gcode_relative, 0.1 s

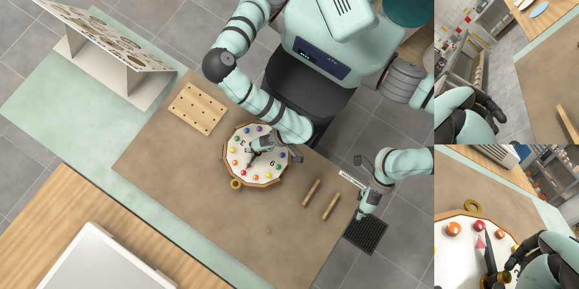R 433 0 69, 0 0 -100, 64 -77 0, 11, tips 15 22 91, 15 54 91, 5 37 54. L 423 333 142, 0 0 -100, -94 -33 0, 16, tips 14 -20 91, 14 -59 91, 5 -37 62. Base. Camera 753 43 1289, -21 -13 -97, -57 82 1

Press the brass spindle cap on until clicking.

T1 M100 (middle) 0.0 0.4 1.1
T2 G91 G1 X0.0 Y0.0 Z0.0 A0.0 B0.0 C0.0 S16.2
